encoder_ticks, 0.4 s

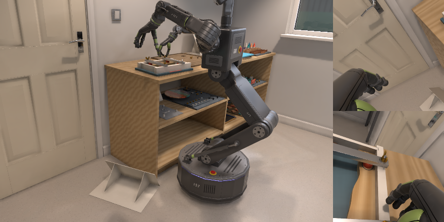R joints 94 44 -92 91 104 -55 -4, 531 -119 914, -11 9 -99, 64 77 0, 34, tips 17 40 124, 21 89 125, 4 89 126, -10 57 120, -28 92 108. L joints 67 121 -38 126 110 -71 14, 283 432 1057, 0 0 -100, -100 0 0, 96, tips 15 12 123, 21 -106 124, 4 -106 125, -13 -107 122, -28 -104 102. Torso joints 324. Base. Camera -586 1580 1254, 50 -78 -37, -83 -55 3
3122,2549,1002,3078,3232,1424,1997,34,17,40,124,21,89,125,4,89,126,-10,57,120,-28,92,108,2807,3425,1612,3476,3296,1235,2212,96,15,12,123,21,-106,124,4,-106,125,-13,-107,122,-28,-104,102,324,0,0,2048

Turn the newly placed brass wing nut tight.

3108,2543,1023,3055,3268,1401,1917,36,17,38,124,21,91,125,4,92,126,-9,59,120,-28,94,108,2807,3425,1611,3476,3296,1235,2211,96,15,12,123,21,-106,124,4,-106,125,-13,-107,122,-28,-104,102,324,0,0,2048
